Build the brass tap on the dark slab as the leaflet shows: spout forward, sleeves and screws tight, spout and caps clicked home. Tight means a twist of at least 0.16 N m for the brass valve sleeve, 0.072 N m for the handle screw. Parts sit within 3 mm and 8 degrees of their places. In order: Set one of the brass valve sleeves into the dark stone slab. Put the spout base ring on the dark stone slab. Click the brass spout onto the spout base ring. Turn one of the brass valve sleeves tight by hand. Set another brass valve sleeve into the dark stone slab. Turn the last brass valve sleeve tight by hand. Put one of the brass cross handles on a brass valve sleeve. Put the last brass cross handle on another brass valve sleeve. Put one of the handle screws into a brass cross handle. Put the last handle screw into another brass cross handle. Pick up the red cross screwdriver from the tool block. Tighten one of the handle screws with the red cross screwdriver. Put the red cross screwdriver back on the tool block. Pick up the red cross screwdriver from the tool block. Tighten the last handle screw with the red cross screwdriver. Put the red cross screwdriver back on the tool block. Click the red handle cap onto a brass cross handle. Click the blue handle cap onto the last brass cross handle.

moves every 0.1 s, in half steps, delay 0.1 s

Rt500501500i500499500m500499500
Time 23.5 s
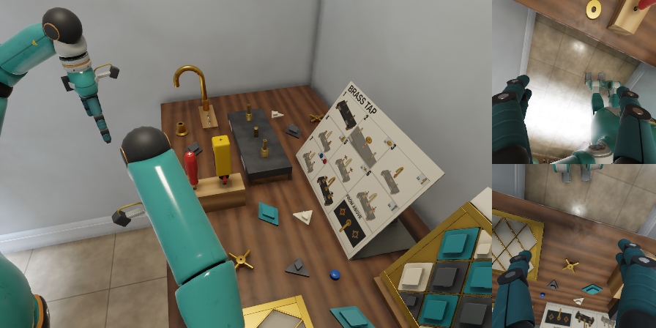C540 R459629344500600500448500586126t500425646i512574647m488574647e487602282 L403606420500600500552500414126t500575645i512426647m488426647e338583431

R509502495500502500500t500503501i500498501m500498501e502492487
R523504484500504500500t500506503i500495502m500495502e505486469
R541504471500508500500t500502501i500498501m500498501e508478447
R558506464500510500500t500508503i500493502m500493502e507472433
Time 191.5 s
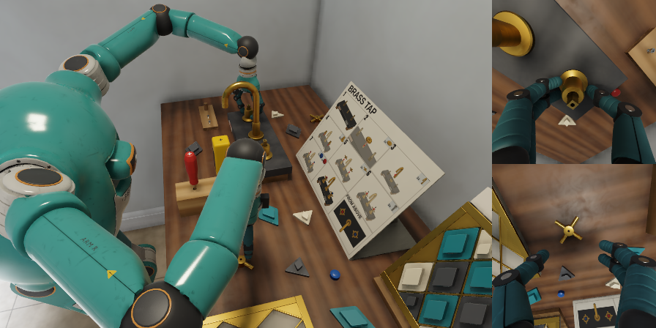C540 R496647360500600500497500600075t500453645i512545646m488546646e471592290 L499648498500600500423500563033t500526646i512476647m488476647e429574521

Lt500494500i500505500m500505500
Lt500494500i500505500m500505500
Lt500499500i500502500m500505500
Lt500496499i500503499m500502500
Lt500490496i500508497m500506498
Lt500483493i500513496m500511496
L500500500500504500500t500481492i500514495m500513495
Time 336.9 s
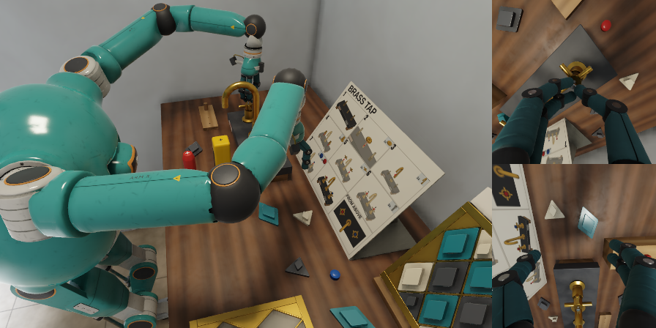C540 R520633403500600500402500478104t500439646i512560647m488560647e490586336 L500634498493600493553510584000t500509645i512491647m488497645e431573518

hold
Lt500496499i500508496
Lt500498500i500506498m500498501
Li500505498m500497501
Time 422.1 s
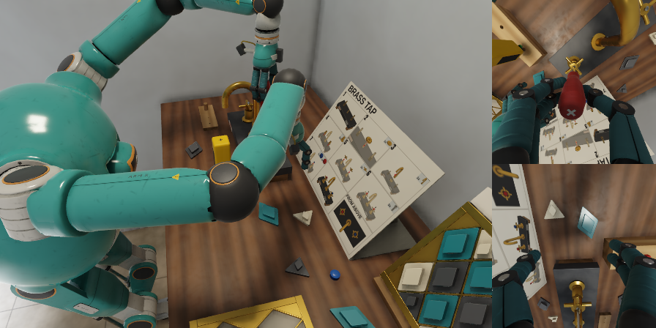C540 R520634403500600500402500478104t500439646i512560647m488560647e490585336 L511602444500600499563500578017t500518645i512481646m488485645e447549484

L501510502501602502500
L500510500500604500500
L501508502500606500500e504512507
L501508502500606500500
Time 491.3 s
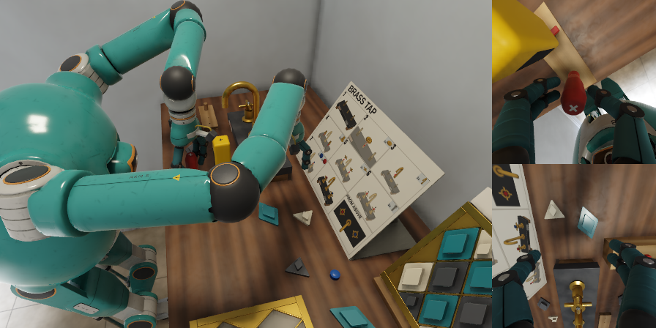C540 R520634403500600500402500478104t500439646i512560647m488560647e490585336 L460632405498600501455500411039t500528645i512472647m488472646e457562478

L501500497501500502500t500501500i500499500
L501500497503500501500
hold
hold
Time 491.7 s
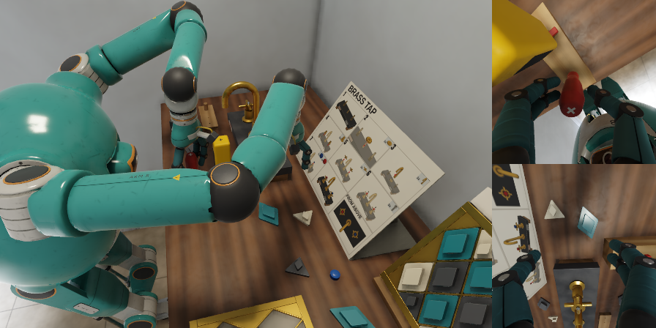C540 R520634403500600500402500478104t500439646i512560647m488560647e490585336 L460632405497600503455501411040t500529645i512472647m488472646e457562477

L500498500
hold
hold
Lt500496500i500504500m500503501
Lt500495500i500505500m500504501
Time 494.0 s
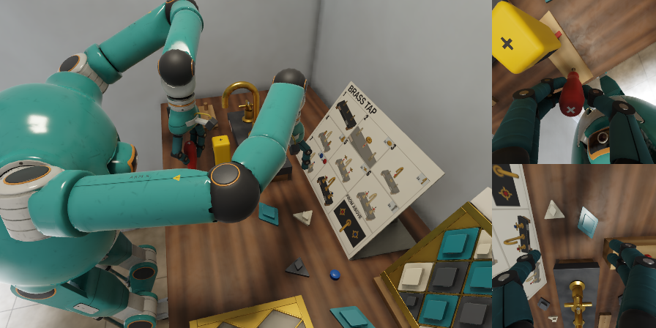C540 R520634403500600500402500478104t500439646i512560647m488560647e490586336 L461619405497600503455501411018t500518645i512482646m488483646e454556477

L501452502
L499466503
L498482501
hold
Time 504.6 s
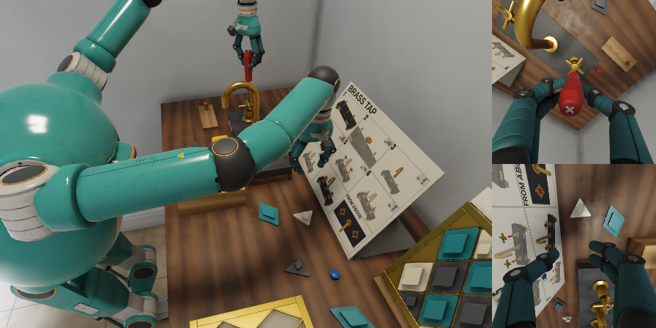C540 R538634407500600500402500478044t500469646i512530647m488530647e489585352 L499600497500600500427500568018t500517645i512481646m488483646e426550510

hold
L499508503498520501500
L499508503498546501500
L499508503500574500500t500475488m500519493
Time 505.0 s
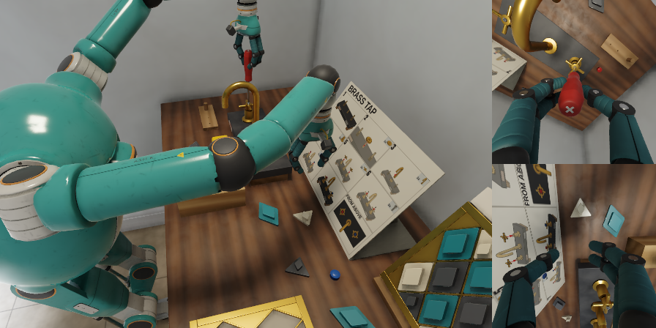C540 R538634407500600500402500478044t500469646i512530647m488530647e489585352 L499600497500600499438500579018t500517645i512481646m488483646e426550511

L499508503501596502500
L499508503501606502500
L501508502498606501500
L499508503498606501500e500508504
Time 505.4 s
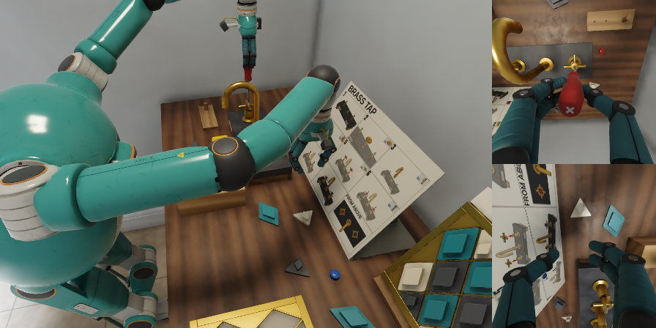C540 R538634407500600500402500478044t500469646i512530647m488530647e489585352 L499600497500600500508500600018t500517645i512481646m488483646e427553512

L499508503500606500500
L500508500500608500500
L500508500500606500500
L499508503500606500500
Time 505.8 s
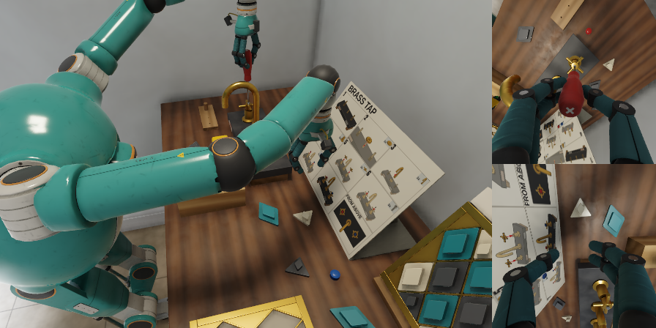C540 R538634407500600500402500478044t500469646i512530647m488530647e489585352 L499600497500600500577500564018t500517645i512482646m488483646e427555513

L499508505500606500500e501508506
L499508503501606502500
L501508502501606502500
L501508502498608501500
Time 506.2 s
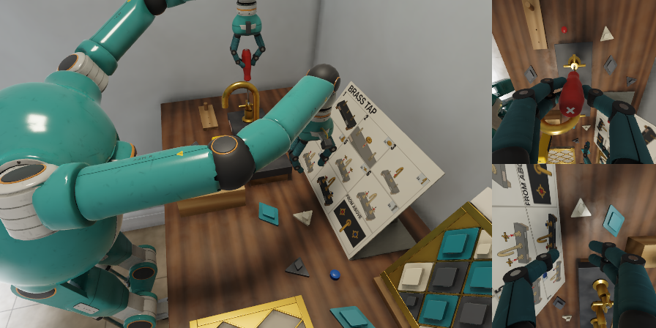C540 R538634407500600500402500478044t500469646i512530647m488530647e489585352 L499600498500600500600500490018t500517645i512482646m488483646e428557514

L501508502498606501500
L501508502500606500500e499506503
L500508500500606500500
L497508499498606501500
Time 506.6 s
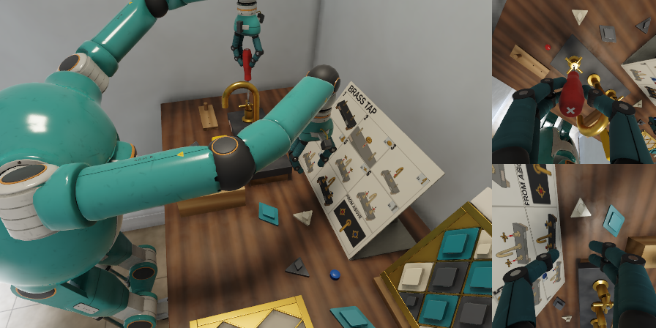C540 R538634407500600500402500478044t500469646i512530647m488530647e489585352 L499600498500600500563500422018t500517645i512482646m488483646e428558514

L498510501498606501500
L500510500500606500500
L502510499500606500500e503504501
L502510499499608503500
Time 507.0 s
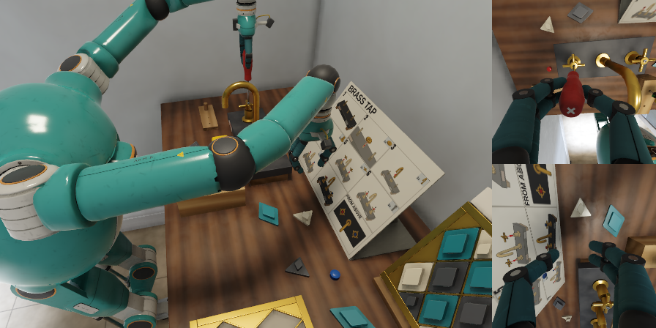C540 R538634407500600500402500478044t500469646i512530647m488530647e489585352 L499601498500600500490500401018t500517645i512482646m488483646e428560515

L500508500499608503500
L501508502498608501500
L501508502498606501500
L499508503498606501500e501504502
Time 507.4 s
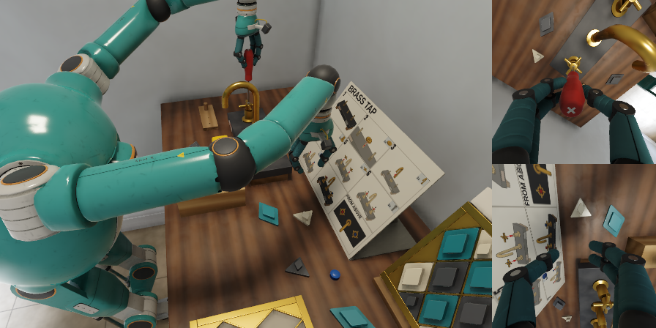C540 R539634407500600500402500478044t500469646i512530647m488530647e489585352 L499601498500600500422500438018t500517645i512482646m488483646e429562515

L498508501498604501500
L500508500501584502500
L500508500501562502500
L500508500499534503500
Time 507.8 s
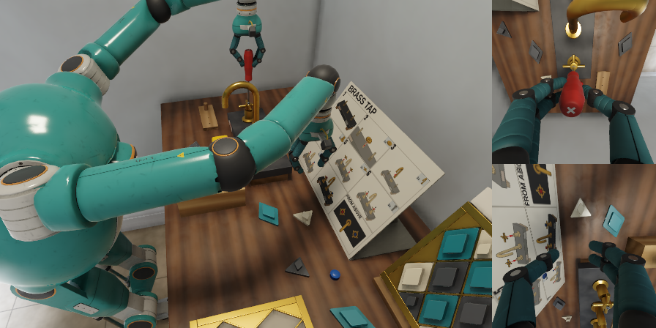C540 R539634407500600500402500478044t500469646i512530647m488530647e489585352 L499601498500600500400500496018t500517645i512482646m488483646e429563516

L498508501499512503500
hold
hold
L499506503
L499502503
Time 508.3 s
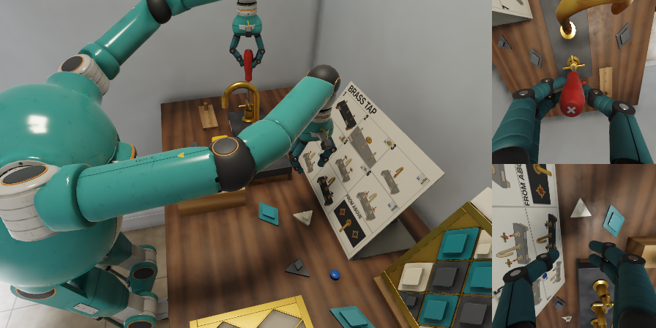C540 R539634407500600500402500478044t500469646i512530647m488530647e489585352 L499601498500600500400500501018t500517645i512482646m488483646e429563516

L501498502
L500494500
L500490500500500500500
L500492500500496500500
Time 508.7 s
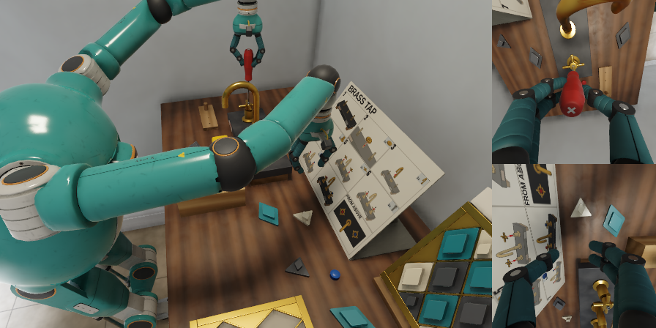C540 R539634408500600500402500478044t500469646i512530647m488530647e489585352 L499600498499600500400499501018t500518645i512482646m488484646e430562515

L500496500500478500500
L500500500500456500500
L500500500500428500500
L500500500500406500500
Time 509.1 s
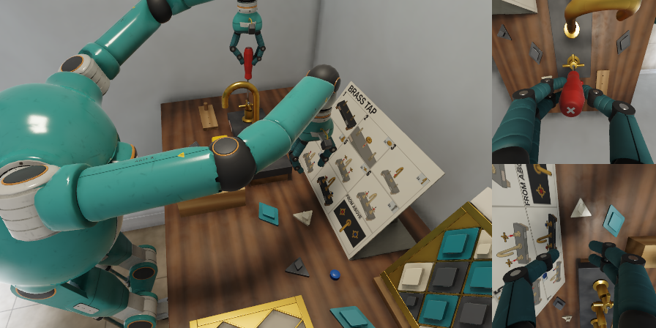C540 R539634407500600500402500478044t500469646i512530647m488530647e489585352 L499599498499600500403499477018t500518645i512482646m488484646e430562515

L500498500500398500500e496488498
L499500498500396500500
L499500498503396501500
L500504500501396502500
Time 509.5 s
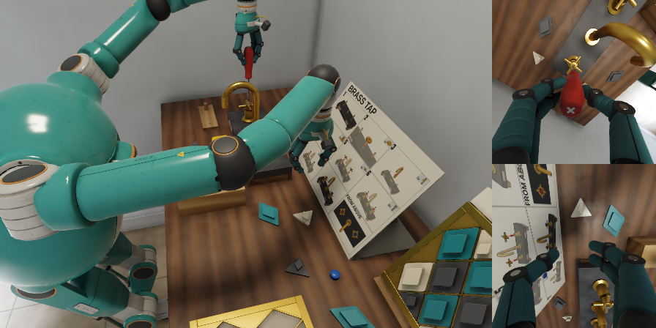C540 R539634407500600500402500478044t500469646i512530647m488530647e489585352 L499599498500600500446499416018t500518645i512482646m488484646e429560515

L500500500500394500500
L500500500500394500500e495490499
L500498500502396499500
L500500500502396499500
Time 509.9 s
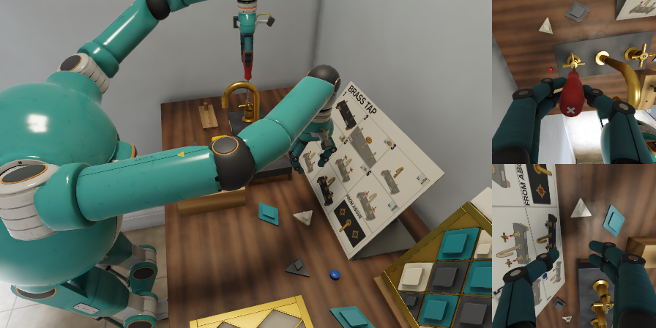C540 R539633408500600500402500478044t500469646i512530647m488530647e489585352 L499599498499600500523500403018t500518645i512482646m488484646e428558514

L500502500500396500500
L500500500500396500500e497488495
L500500500501396502500
L500500500501394502500
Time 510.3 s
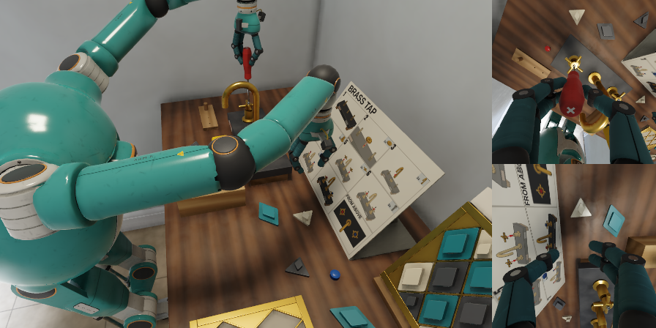C540 R539634408500600500402500478044t500469646i512530647m488530647e489586352 L499599498499600500585500447018t500518645i512482646m488484646e428557514

L500496500500394500500
L500502500500396500500
L500502500502394499500e497486495
L502500499503396501500
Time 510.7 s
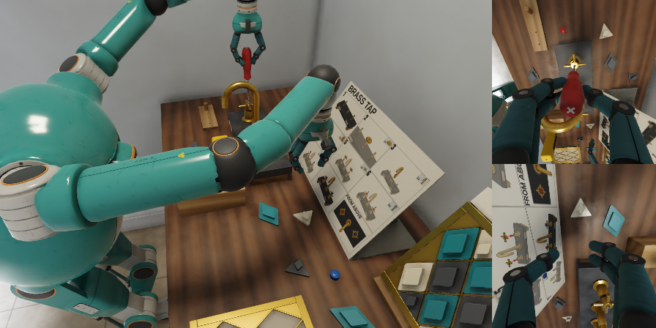C540 R539634408500600500402500478044t500469646i512530647m488530647e489585352 L499599498499600500597501524018t500518645i512482646m488484646e427555513

L501498497500396500500
L500500500500396500500
L498500501500394500500
L500500500500394500500e497486495
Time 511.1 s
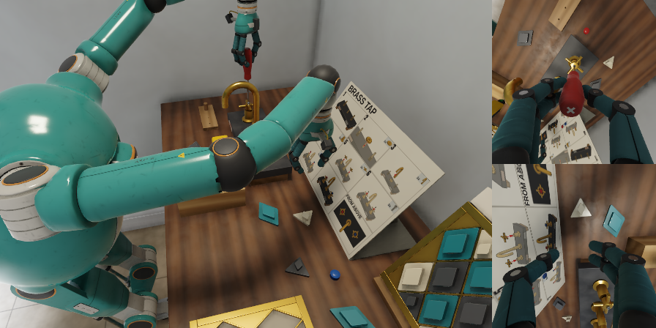C540 R539634407500600500402500478044t500469646i512530647m488530647e489585352 L499599498499600500551500586018t500518645i512482646m488484646e427554512

L499498498500396500500
L499498498501396502500
L500504500501394502500
L500500500500398500500
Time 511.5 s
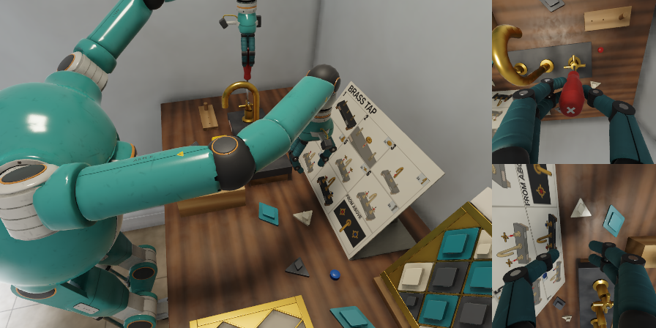C540 R539634407500600500402500478044t500469646i512530647m488530647e489585352 L499599498499600500475500597018t500518645i512482646m488484646e426551511

L498500501500416500500
L498498501500440500500e497488495
L500500500500468500500
hold
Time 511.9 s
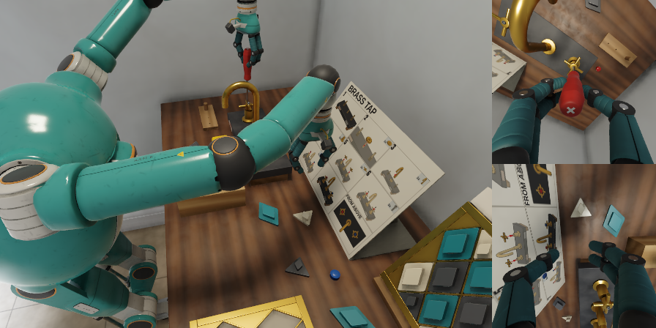C540 R539634407500600500402500478044t500469646i512530647m488530647e489585352 L499599498499600500428500569018t500518645i512482646m488484646e426549510

hold
hold
hold
L500498500
L503498501
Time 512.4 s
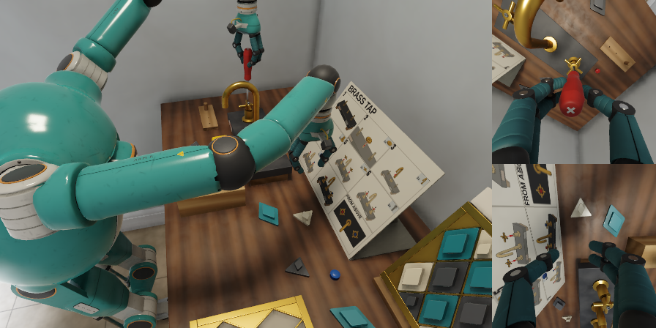C540 R539634407500600500402500478044t500469646i512530647m488530647e489585352 L499599498499600499426500568018t500518645i512482646m488484646e426549510

hold
L504500502
L504500502
hold
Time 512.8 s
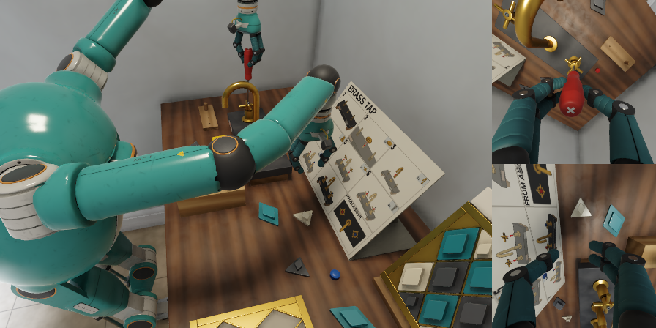C540 R539634407500600500402500478044t500469646i512530647m488530647e489585352 L499599498499600499427500568018t500518645i512482646m488484646e426549510

hold
L503500501
hold
hold
hold
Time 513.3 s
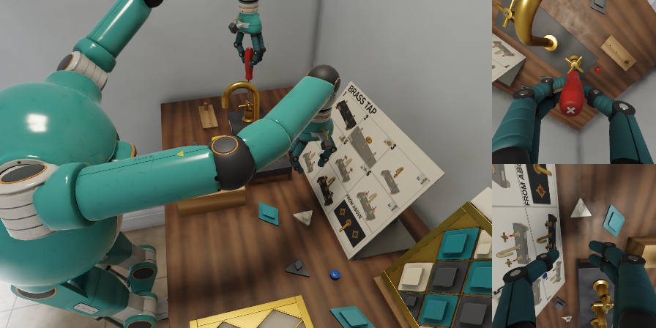C540 R539634407500600500402500478044t500469646i512530647m488530647e489585352 L500599498499600499427500568018t500518645i512482646m488484646e427549510

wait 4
L499500498
hold
L500502500
hold
L500504500
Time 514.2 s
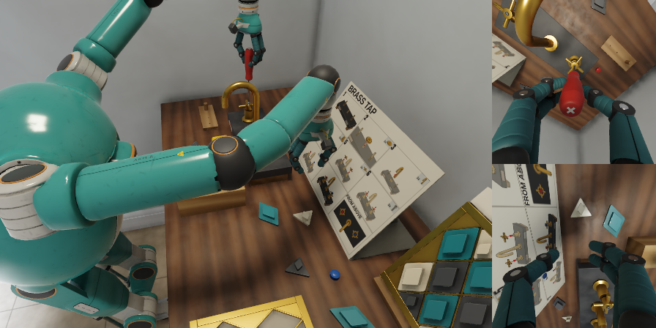C540 R539634407500600500402500478044t500469646i512530647m488530647e489585352 L500600498499600499427500568018t500518645i512482646m488484646e427550510

L499506498
L499508498
L498508501
hold
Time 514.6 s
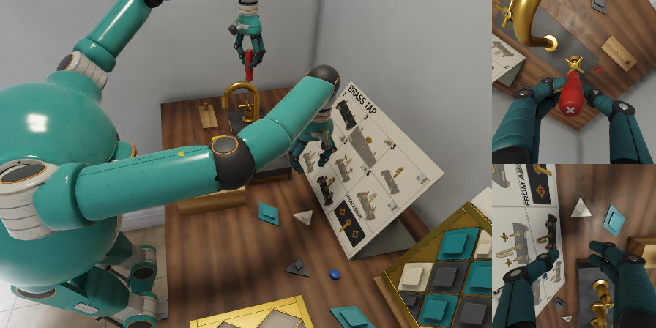C540 R539634407500600500402500478044t500469646i512530647m488530647e489585352 L500600498500600499427500568018t500517645i512482646m488484646e427550510

L501510502
hold
hold
hold
L500510500501522502500
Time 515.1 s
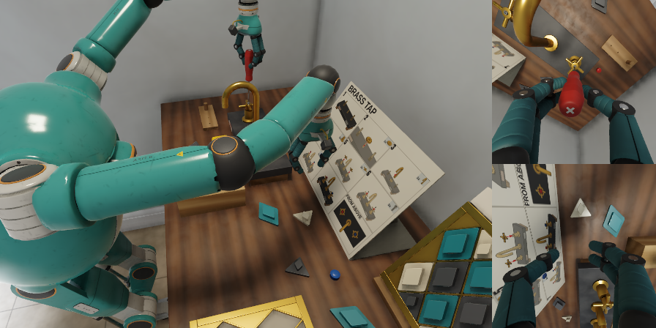C540 R538634407500600500402500478044t500469646i512530647m488530647e489585352 L500601498500600499427500568018t500517645i512482646m488484646e427550510

L498510501500546500500
L498508501500574500500
L498508501500596500500
L498508501500604500500
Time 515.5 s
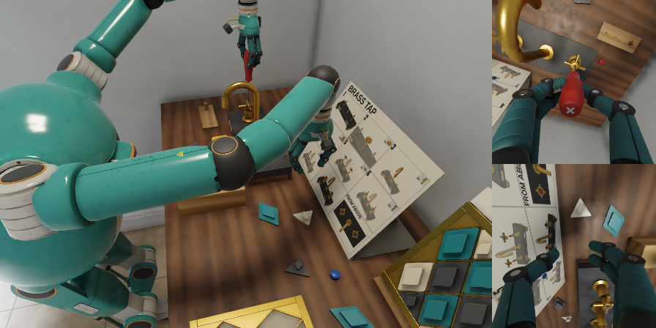C540 R538634407500600500402500478044t500469646i512530647m488530647e489585352 L499601497500600500470500595018t500517645i512482646m488484646e427552511

L499508503501604502500e502508503
L499508503501606502500
L501508502498606501500
L499508503498606501500
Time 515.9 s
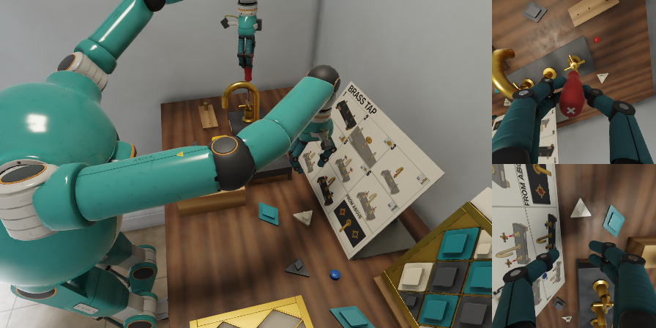C540 R538634407500600500402500478044t500469646i512530647m488530647e489585352 L499601498500600500546500589018t500517645i512482646m488484646e427554512

L499508503500606500500
L498508501500606500500e500508504
L498508501500608500500
L499508503500606500500
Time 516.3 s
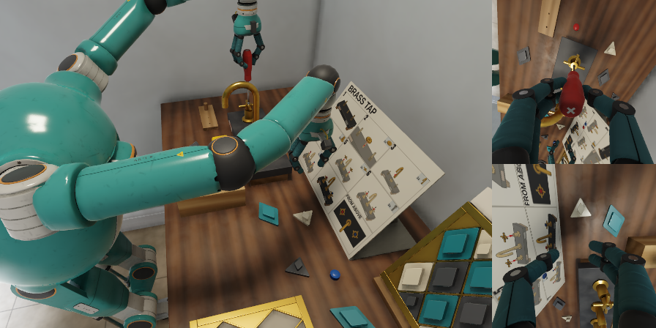C540 R538634407500600500402500478044t500469646i512530647m488530647e489585352 L499601498500600500596500530018t500517645i512482646m488484646e427556513

L500508504500606500500
L499508503500606500500
L500508500500606500500e501506502
L500508500500606500500
